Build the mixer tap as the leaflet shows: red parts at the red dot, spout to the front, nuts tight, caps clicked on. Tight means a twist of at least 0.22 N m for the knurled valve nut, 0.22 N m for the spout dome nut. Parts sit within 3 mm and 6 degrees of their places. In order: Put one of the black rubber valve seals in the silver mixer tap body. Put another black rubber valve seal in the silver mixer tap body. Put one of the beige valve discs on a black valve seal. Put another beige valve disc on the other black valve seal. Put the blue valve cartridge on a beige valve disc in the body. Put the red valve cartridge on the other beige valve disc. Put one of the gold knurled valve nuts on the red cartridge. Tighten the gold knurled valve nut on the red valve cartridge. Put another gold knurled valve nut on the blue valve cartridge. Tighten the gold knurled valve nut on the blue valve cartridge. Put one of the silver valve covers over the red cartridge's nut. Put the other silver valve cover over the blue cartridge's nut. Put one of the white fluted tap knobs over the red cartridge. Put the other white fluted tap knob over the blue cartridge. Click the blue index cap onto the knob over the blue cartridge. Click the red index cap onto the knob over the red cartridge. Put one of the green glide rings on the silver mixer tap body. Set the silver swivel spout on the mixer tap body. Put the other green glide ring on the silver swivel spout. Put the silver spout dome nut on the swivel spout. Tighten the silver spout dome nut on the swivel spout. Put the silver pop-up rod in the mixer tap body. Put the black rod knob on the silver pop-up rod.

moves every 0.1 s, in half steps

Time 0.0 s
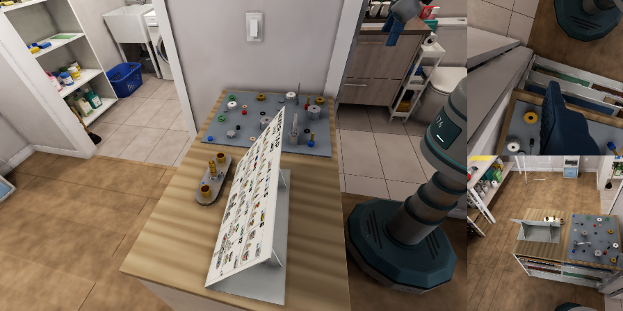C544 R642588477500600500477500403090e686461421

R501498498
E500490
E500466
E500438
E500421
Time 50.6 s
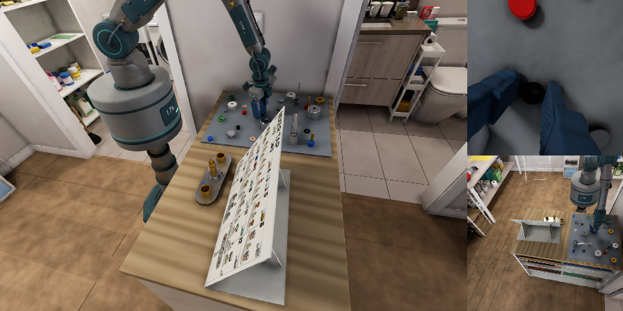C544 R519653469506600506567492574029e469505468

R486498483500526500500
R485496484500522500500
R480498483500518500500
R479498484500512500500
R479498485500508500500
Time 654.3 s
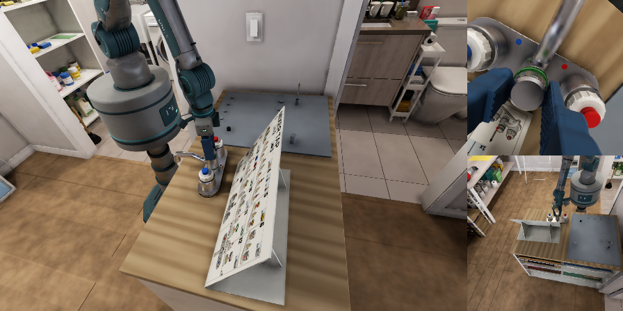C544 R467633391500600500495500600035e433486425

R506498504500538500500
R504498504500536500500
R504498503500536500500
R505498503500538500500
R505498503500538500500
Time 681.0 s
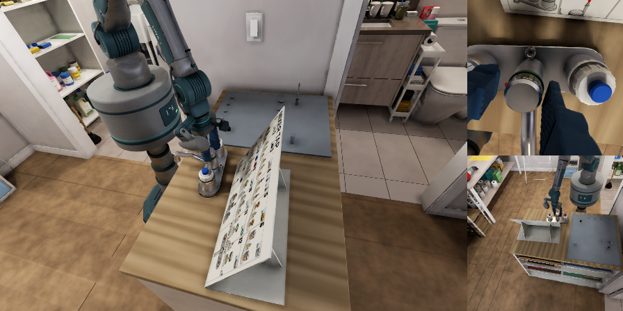C544 R465633381500600500463500407047e432488420

R504494500500462500500
R506494500500462500500
R506496500500462500500
R506496501500462500500
R506496503500462500500
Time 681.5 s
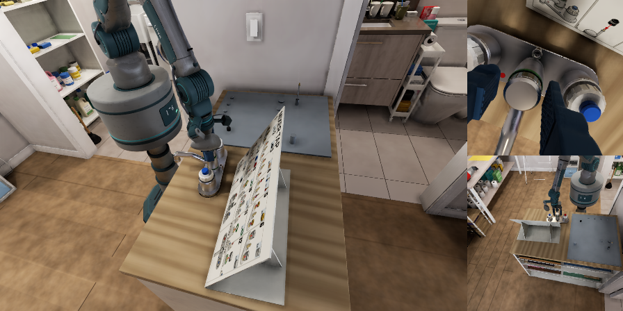C544 R467633381500600500497500400047e432489420

R506496502500462500500
R506498502500462500500
R506498503500464500500
R505496505500464500500
R505496505500462498500
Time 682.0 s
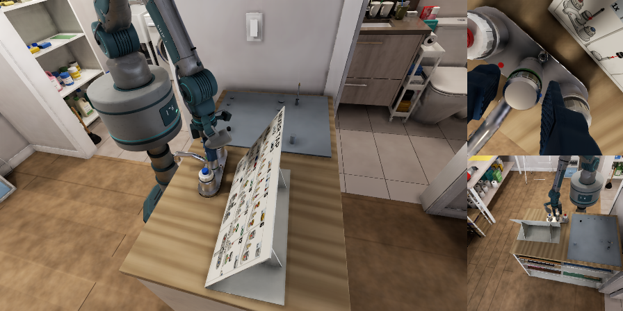C544 R469633381499600500531500405047e433489420

R504496506499462497500
R506498507498462499500
R505496507500462500500
R505498507500462500500
R505498506500464500500
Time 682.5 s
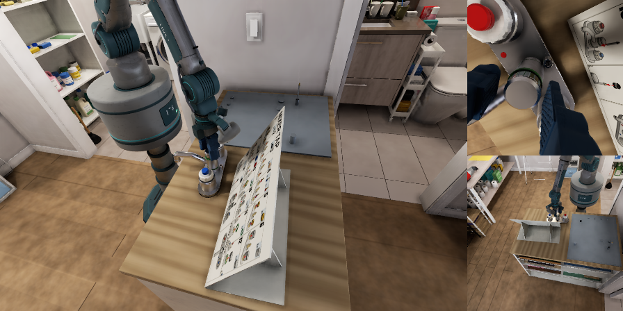C544 R471632382500600500559500419047e434489421

R504498508500464500500
R503496508500462500500
R504496507500462500500
R504496507500462500500
R501498509500462500500
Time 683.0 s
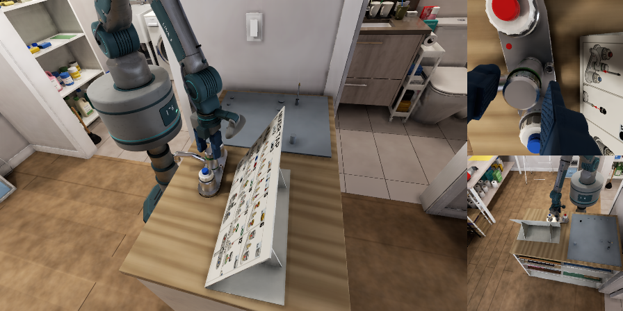C544 R472632383500600500585500447047e435489422

R502498511500464500500
R503498510500464500500
R502496510500462500500
R502498510500462500500
R499498511500462500500
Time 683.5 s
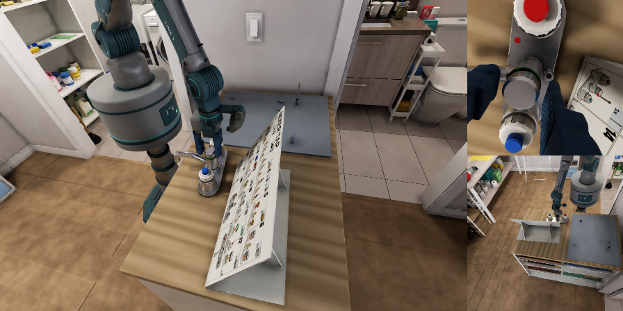C544 R473632385500600499598500479047e436489423

R498498511500462500500
R499496508500462500500
R499496508500464500500
R498496510500464500500
R497498512500462498500
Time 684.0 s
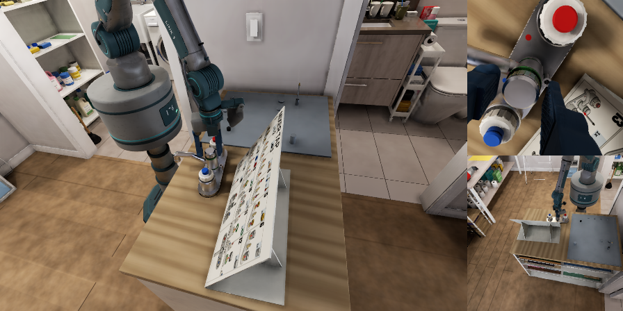C544 R473632387500600500599500514047e436488424

R497498510500462498500
R496496509500464500500
R495496509500464500500
R495498509500462500500
R494498508500462500500
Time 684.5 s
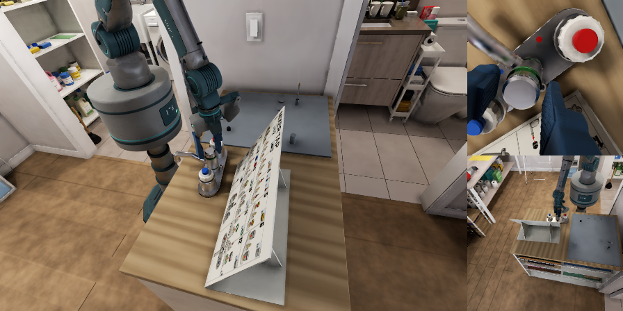C544 R473633389501600500588499547047e435487425

R495496509500462500500
R495496508500462500500
R494498508500462500500
R494498508500464500500
R493498507500464500500
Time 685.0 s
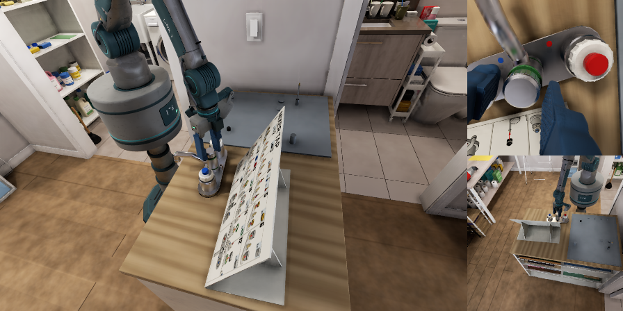C544 R472632391501600500569499572047e435487425

R493498507500462500500
R492498506500462500500
R492498506500462500500
R491496505500462500500
R492496506500462500500
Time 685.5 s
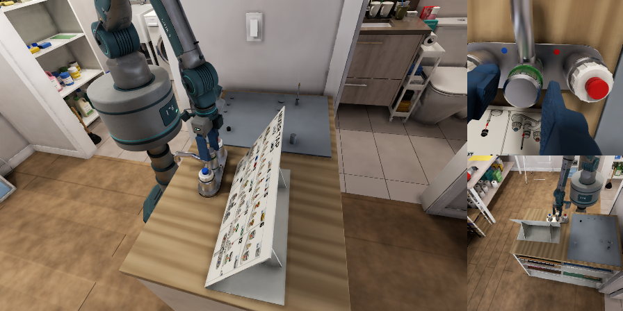C544 R470632392501600501537499593047e434486425

R491498506498464501500
R491498505498464501500
R491498504500462500500
R490496502500462500500
R490498501500462500500
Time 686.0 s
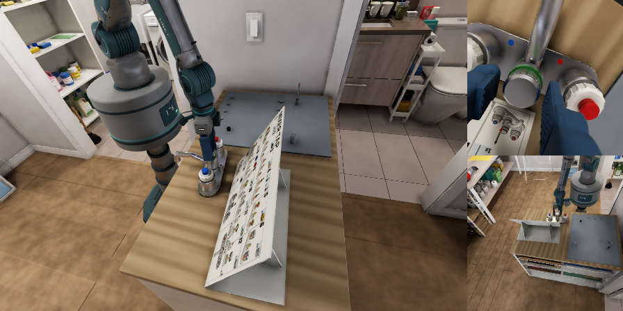C544 R468633392500600500504500600047e433485425

R490498500500462500500
R490498502500464500500
R492496501500464500500
R491496503500462500500
R491496502500462500500
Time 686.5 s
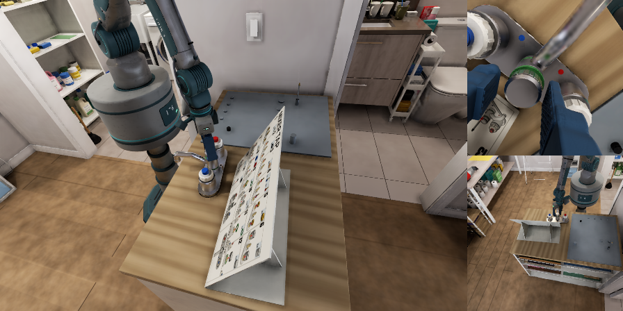C544 R466632392500600501469499595047e432485425

R492498499500462500500
R492498499500462500500
R492498498500464500500
R492498498500464500500
R492498497497462501500
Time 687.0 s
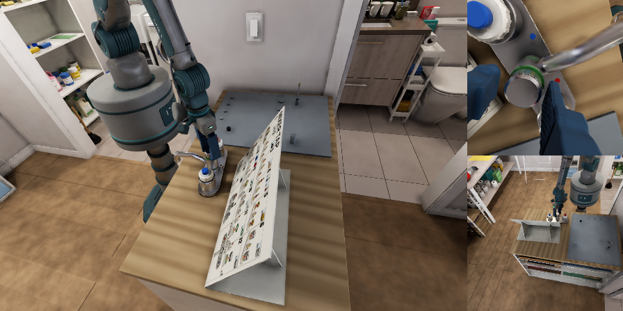C544 R464633391500600501442499581047e432485424

R492496497497462500500
R493496496500462500500
R493498496500462500500
R495498497500464500500
R495496496500464500500
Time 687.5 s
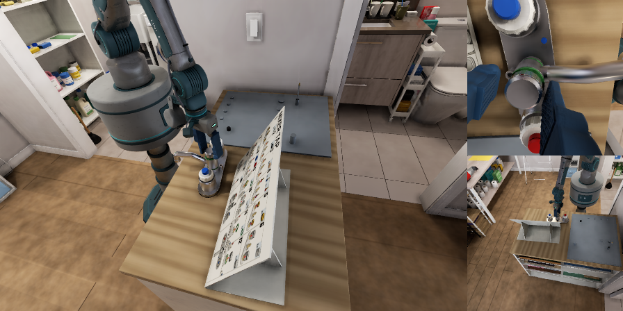C544 R463633389500600500415500553047e431485423

R495496496500462500500
R495498496500462500500
R496500495500462500500
R496500495500462500500
R496500495500464500500
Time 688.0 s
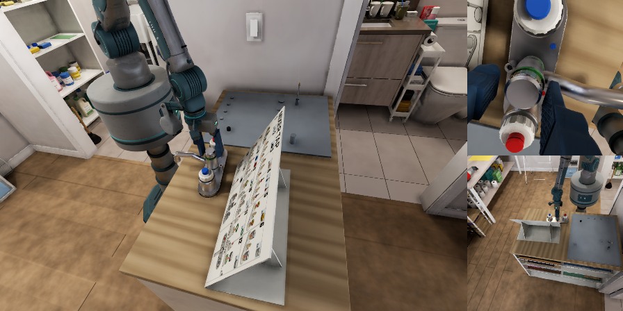C544 R462633388499600501402499521047e430485422

R499500494498464498500
R499500494498462498500
R502498496500464500500
R502498498500478500500
R504498500
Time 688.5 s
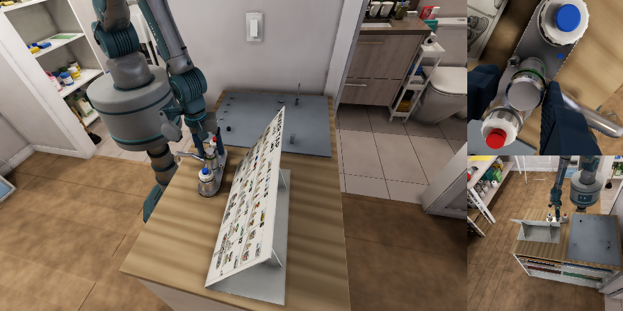C544 R462633386500600500400500492047e430486421

hold
hold
hold
R498496504500500500481
hold
hold
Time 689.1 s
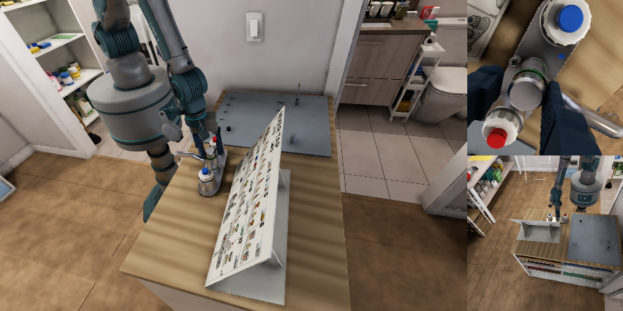C544 R463633386500600500400500491036e431486422

R500498502
hold
hold
R498498502500500500492
hold
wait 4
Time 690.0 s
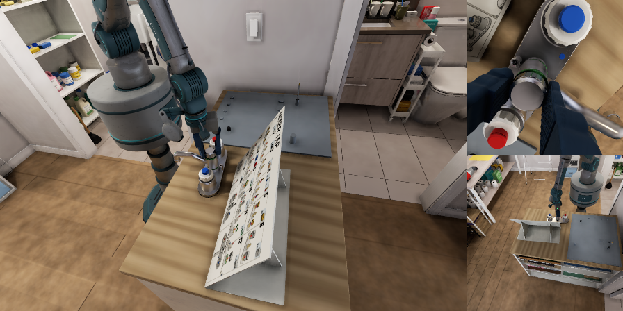C544 R463633386500600500400500491034e431486422

R498498504500516500500
R497498508500532500500
R498498508500538500500
R498498508500538500500
R499498508500538500500
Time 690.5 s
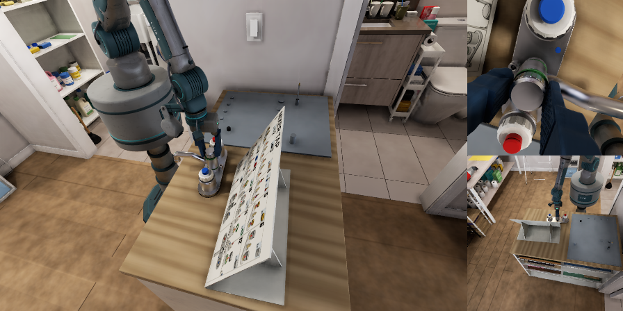C544 R463633387500600500402500518034e431486422

R500498510500540500500
R500498510500540500500
R500498508500538500500
R501498508500538500500
R502498508500538500500
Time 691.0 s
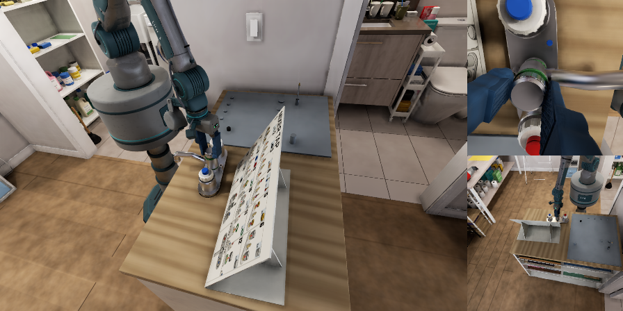C544 R463633389500600500413500548034e431486423

R502498508500538500500
R503498508500538500500
R503498508502538499500
R502498509502536499500
R503498508500536500500
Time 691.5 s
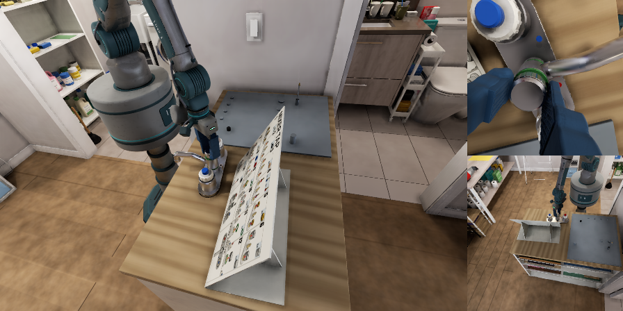C544 R465633390500600500437500578034e432486424

R502498507500538500500
R502498507500538500500
R503498507500538500500
R503498506500538500500
R504498506500538500500
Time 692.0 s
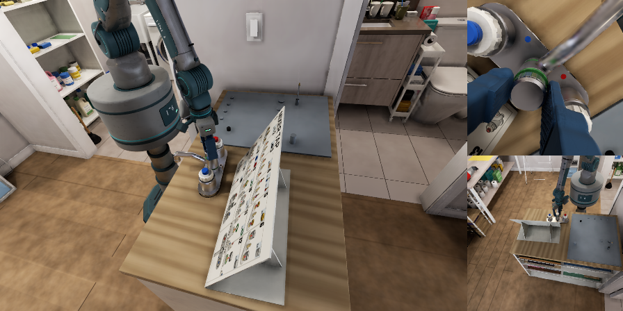C544 R466633391500600500468500595034e433486424

R504498506501538498500
R505498506501538498500
R505498505500538500500
R505498505500536500500
R506498504502536500500
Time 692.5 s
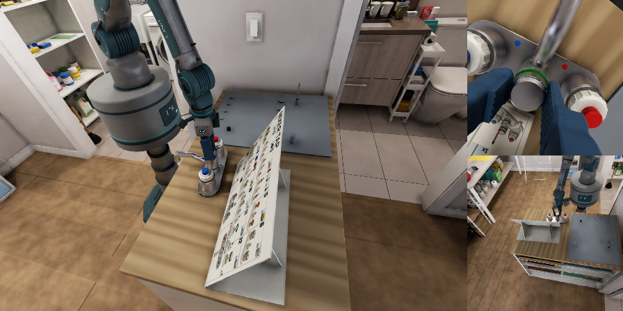C544 R467633391500600500501500600034e433486425

R506498504502538500500
R506498504500538500500
R506498503500538498500
R507500503500538498500
R505500503500538500500
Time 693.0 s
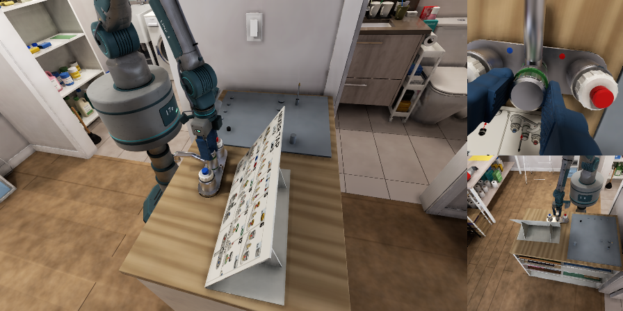C544 R469633390500600500536500593034e434486425

R505498502502536499500
R505498502502536499500
R505500502500538500500
R505500501499538498500
R506498501500538497500
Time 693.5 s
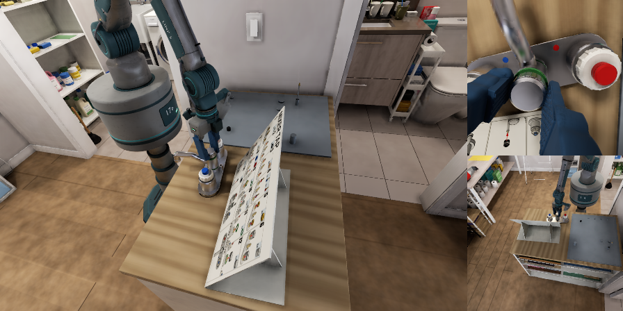C544 R470633390500600499565500576034e435487424

R506498501502538499500
R506498500501538499500
R506498500501538499500
R506498499500538497500
R506498499500538497500
